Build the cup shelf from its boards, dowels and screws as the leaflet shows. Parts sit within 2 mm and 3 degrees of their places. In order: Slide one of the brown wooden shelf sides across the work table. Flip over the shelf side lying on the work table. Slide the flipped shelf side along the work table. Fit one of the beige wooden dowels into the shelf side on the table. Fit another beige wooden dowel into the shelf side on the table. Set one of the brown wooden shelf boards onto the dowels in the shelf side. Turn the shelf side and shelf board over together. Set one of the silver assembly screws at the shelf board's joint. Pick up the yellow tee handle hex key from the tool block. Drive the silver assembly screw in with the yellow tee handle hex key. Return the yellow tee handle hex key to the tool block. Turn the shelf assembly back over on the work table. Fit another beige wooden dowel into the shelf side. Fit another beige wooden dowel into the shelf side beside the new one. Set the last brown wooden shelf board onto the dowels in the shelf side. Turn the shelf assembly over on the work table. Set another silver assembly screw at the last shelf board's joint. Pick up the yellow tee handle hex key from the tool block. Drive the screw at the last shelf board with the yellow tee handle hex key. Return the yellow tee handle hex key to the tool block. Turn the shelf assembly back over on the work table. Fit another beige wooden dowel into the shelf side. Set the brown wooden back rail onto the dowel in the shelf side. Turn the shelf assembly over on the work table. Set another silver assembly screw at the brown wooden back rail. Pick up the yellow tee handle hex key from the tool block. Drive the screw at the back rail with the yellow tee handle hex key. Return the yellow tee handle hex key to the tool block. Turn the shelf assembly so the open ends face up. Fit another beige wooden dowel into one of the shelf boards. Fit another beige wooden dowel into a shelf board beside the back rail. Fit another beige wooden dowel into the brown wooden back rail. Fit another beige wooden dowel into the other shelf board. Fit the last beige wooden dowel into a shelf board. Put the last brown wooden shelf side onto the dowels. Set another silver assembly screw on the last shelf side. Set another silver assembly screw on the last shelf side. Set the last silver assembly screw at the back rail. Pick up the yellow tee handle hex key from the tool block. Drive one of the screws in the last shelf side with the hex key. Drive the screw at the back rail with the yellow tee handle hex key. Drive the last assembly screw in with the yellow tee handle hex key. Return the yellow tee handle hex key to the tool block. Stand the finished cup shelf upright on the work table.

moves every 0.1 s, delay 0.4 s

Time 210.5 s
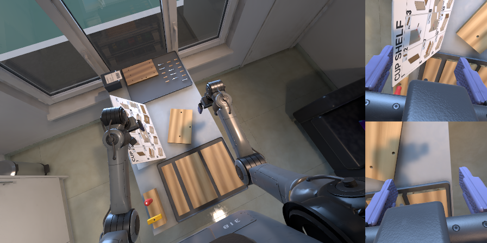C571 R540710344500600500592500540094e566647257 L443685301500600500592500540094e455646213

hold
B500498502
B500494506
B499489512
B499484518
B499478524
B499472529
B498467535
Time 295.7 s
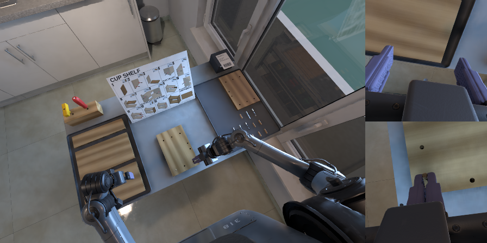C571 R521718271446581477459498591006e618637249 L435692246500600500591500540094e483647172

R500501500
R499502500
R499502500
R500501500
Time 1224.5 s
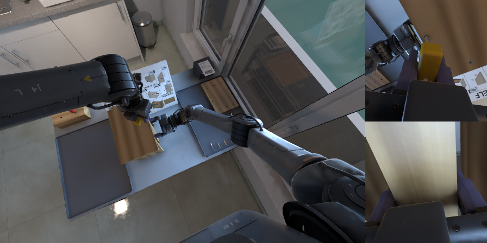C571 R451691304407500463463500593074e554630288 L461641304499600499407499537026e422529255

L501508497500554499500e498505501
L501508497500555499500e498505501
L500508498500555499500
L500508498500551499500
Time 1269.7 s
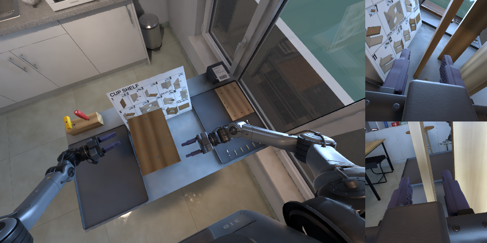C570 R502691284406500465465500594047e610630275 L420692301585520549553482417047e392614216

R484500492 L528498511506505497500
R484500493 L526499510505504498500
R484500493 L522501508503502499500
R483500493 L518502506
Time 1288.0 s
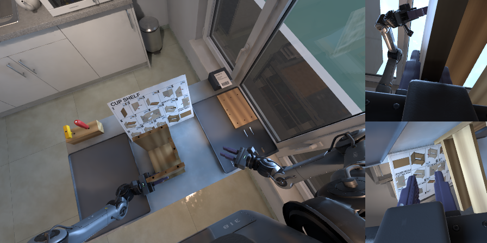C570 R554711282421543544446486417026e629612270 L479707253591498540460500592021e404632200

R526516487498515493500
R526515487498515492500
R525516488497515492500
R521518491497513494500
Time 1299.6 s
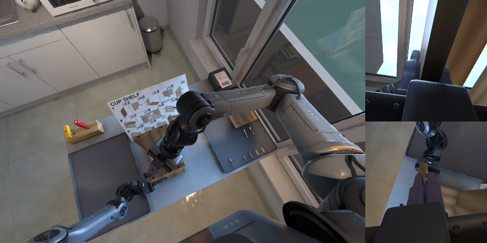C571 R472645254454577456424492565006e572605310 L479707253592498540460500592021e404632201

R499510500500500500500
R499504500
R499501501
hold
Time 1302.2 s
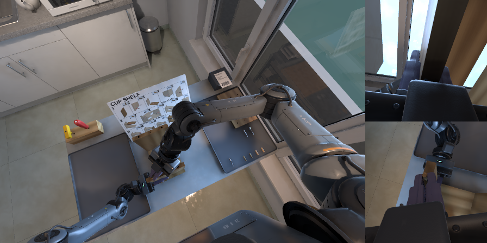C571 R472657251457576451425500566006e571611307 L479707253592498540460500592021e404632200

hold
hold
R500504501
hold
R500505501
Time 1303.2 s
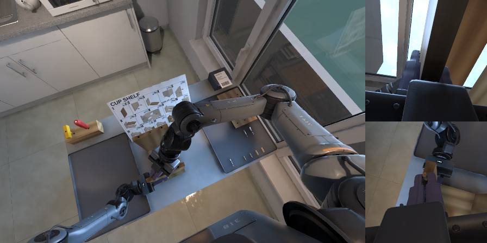C570 R472658251457576451424500565006e571611306 L479707253592498540460500592021e404632200

R500502500
hold
R502501499
R503497501
R504494502501500499484
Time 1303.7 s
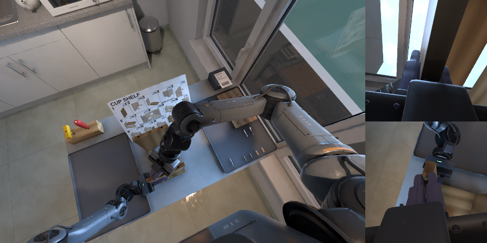C570 R471658251457576451424500565014e571611306 L479707253592498540460500592021e404631200

R502492502504500497500
R500493500507500494500
R498494497510500491500e466478511
R498495496512500489500e455467513
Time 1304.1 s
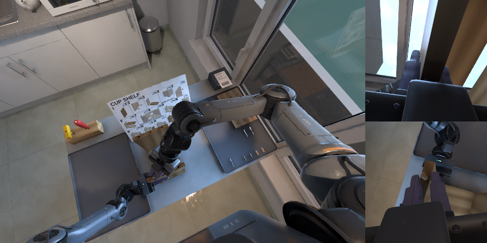C570 R472657251458576451424500565016e571611307 L479707253592498540460500592021e404631201

R497495497513500489500e451463510
R498496496512500489500e450462505
R498496496512500490500e452461501
R498496497511500491500e455463496
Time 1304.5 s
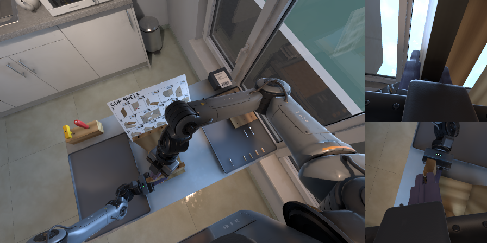C571 R472654251464584459424500565000e562605310 L479707253592498540460500592021e404631201

R499499499508500493500e467472494
R500503500505500495500e480483495
R501504499e491489498
R500504500
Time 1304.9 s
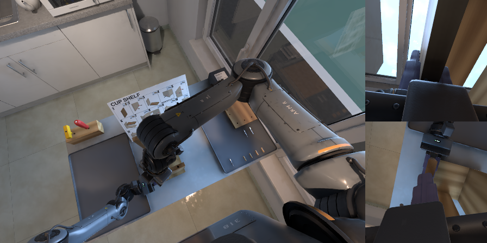C571 R471653249479595476425500566000e541589313 L479707253592498540460500592021e404632201

hold
R499500500500500500500e499497500
hold
R500500500
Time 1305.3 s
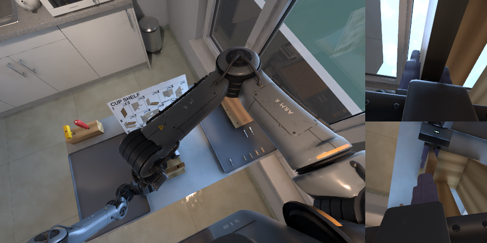C571 R471653249486598485425500566000e531579311 L479707253592498540460500592021e404632201

hold
hold
hold
R500500499
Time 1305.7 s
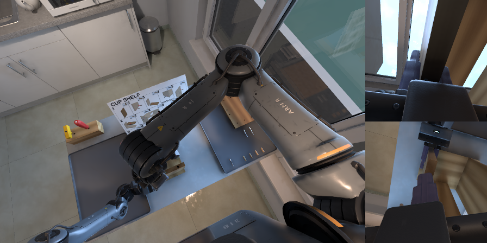C571 R471654249486598485425500566000e531579311 L479707253592498540460500592021e404632200

hold
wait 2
R500500501e500495501
R499500502e499491501
R499501502e499490501
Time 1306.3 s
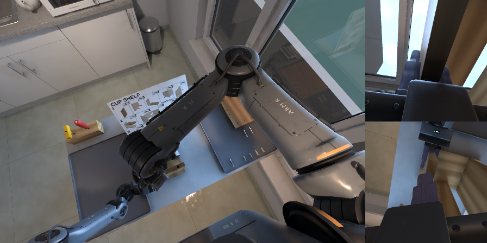C571 R471654249486598485425500566000e531579311 L479707253592498540460500592021e404632200

hold
hold
R499500500
Re499496500
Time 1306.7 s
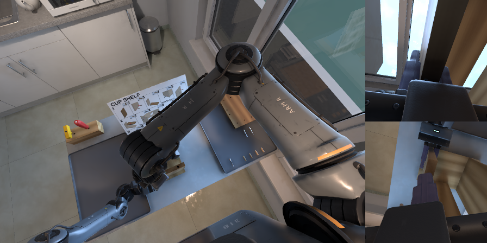C570 R471654249486598485425500566000e531577311 L479707253592498540460500592021e404632200

hold
L500499501
R500501500
R500503500
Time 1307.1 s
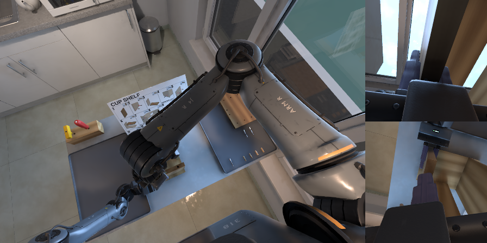C570 R471655249487598485425500566000e530576311 L479708253592498540460500592021e404632200

R500506500
R501509500
R501511500
R501512500
R501513500
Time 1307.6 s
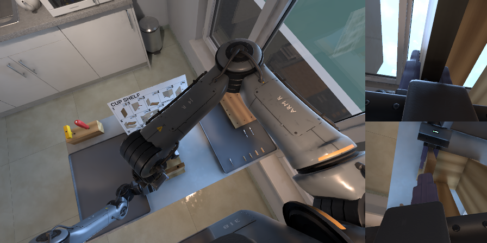C571 R471655249486598485425500566000e530575311 L479708253592498540460500592021e405632200

R501513500
R501514500
R501515500
R501514500
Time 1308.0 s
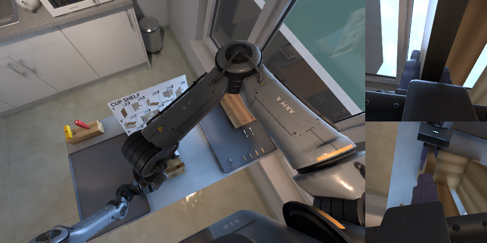C570 R471657249486598484425500566000e530576311 L479708253592498540460500592021e405632200

R501515500
R502515500
R502515500
R502515500
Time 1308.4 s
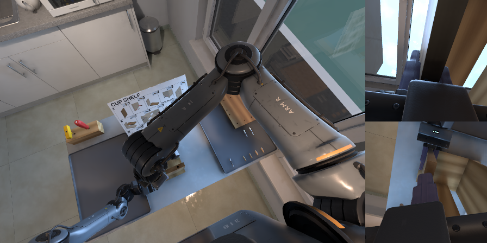C570 R471658249486598484425500566000e531577311 L479708253592498540460500592021e405632200

R502516500
hold
hold
R502500500e497491500
R503498500e495483500
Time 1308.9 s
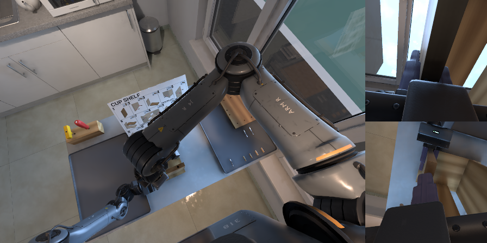C570 R471658249485598484425499566000e531577311 L479708253592498540460500592021e405632200

R501493500
R500486501
R499489502
hold
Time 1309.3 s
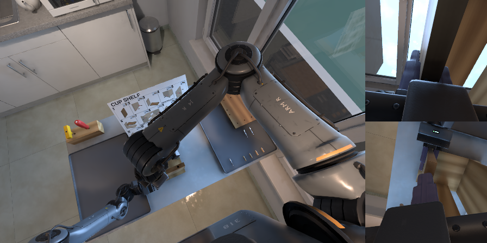C571 R471658249486598484425500566000e531576311 L479708253592498540460500592021e405632201

hold
R499498504500499502500
R498496508500497505500
R498494514500495509500
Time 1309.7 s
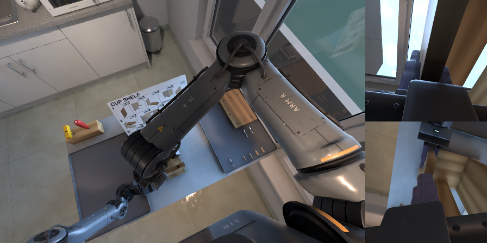C571 R471654249486598485425500566000e530570312 L479707253592499540460500592021e404631201

R497492519501493513526e534498513
R497491521501492514500
R497491521502493514500
R497490521502493515500
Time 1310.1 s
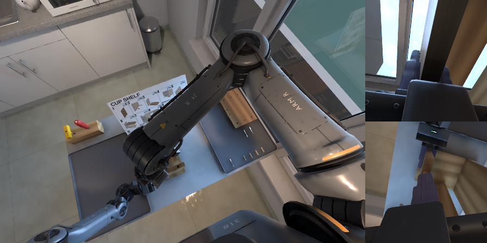C571 R471653251483597484423497564000e533570313 L479707253592499540460500592021e404631201

R496488522503493515500
R497488523505494515500
R498489523506494515500
R500490524506495515500
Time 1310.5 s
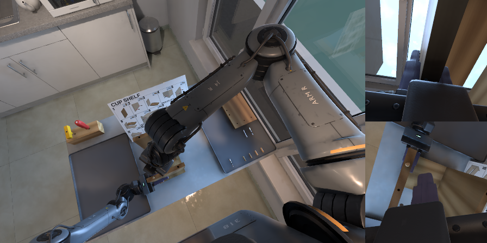C570 R473650260466592483418480554003e551571319 L482708254591499541459500591021e409632200

R501491524507496515500
R502491524508497513500e538505496
R503492524509498512500
R505493526510499512500
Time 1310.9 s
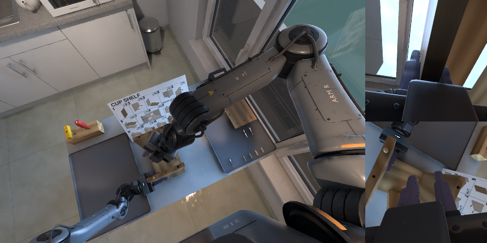C570 R471644270447584485421458544026e569573321 L482708254591499541459500591021e408632200

R507496527511499512500
R509499530513500511500
R511502531514501510500
R514506533515501508500
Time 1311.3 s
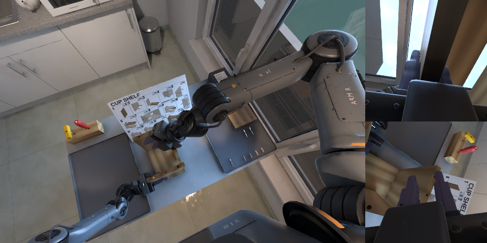C571 R469640280432572492430438534026e584576318 L479708253592499540460500592021e404632201

R518511534516502506500e529508484
R521516534516503504500
R524521532516504502500
R525525527515504501500
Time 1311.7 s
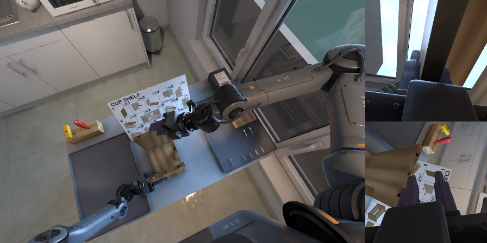C571 R474639293421561504441422520026e600581312 L479708253592499540460500592021e404632201

R526528523513504499500
R529531519513503498500
R531533516513503496500e510508489
R531533513512504495500
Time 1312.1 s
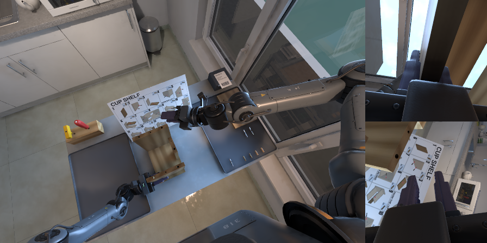C571 R483646308418553521447416503026e612584305 L479708253592499540460500592021e404632201

R527530510510503495500
R517519505506502497500
hold
R500500501
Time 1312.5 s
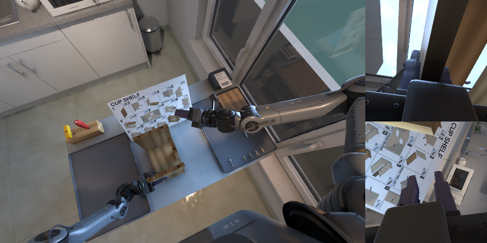C571 R496660317421550536443419489026e618589299 L479708253592499540460500592021e404632201

R499500500
hold
hold
hold
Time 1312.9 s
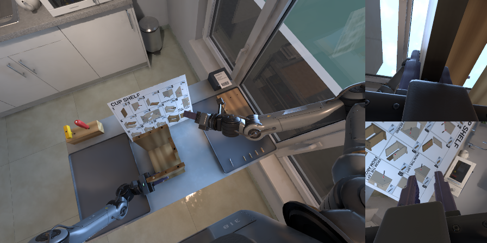C571 R504669320425550543439423483026e620592297 L479708253592499540460500592021e405632201

R499499501
hold
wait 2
R514515502504501497500
R529530503508502494500
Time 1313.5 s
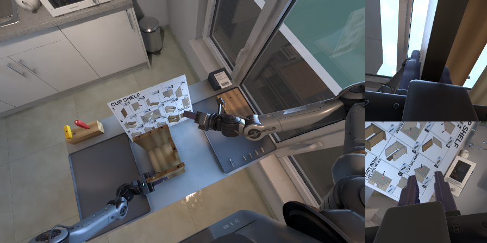C571 R503669320425550543439423483026e619592297 L479708253592499540460500592021e405632201

R537535500509502492500
R538534498508502492500
R536532495508502492500e502510493
R533531493507502492500
R533531492507502492500
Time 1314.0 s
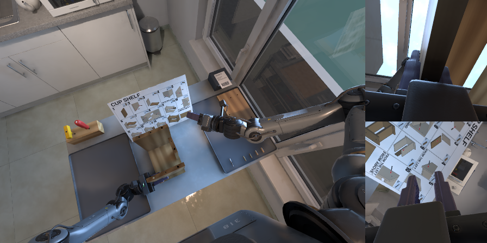C570 R510675320427550547436426479026e620594295 L479708253592499540460500592021e405632201

R535531489507501491500
R536528485506501491500
R536526483506501490500
R537526480506501490500
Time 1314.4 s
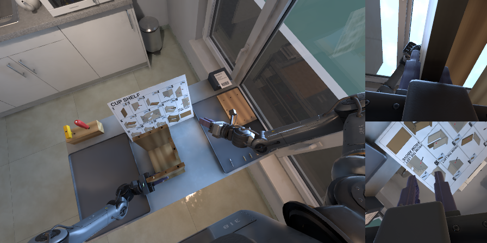C571 R526689318435553555426438473026e622598291 L479708253592499540460500592021e404632201

R537525479506501490500
R538523478505500490500e505513483
R538521477504500490500
R537518476504500490500
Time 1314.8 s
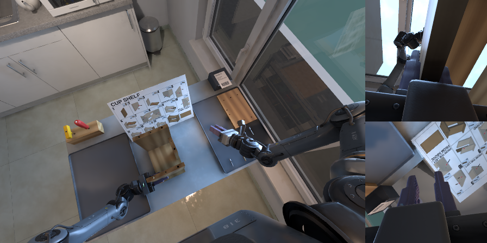C571 R542702312444556561418452468026e623604286 L479708253592499540460500592021e404632201

R533514474504499490500
R533512472503499490500e508507479
R535511471503499490500e511505474
R537511471503499490500
